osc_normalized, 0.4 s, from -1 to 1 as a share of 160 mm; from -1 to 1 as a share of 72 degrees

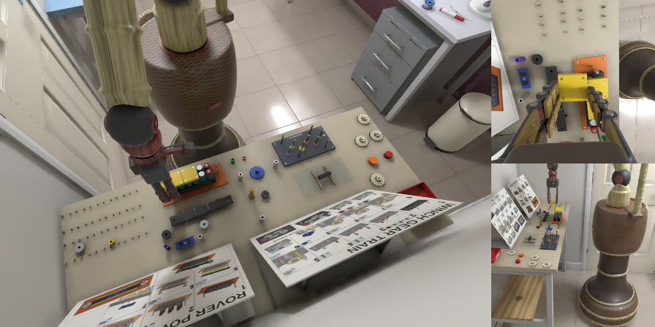R 475 -302 129, 0 -1 -100, -96 30 0, 45. Base. Camera 812 -298 774, -38 29 -88, 57 82 2

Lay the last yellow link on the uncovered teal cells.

[-0.114, 0.612, -0.037, -0.002, -0.001, 0.052, 0.46, 0.000, 0.000, 0.000]
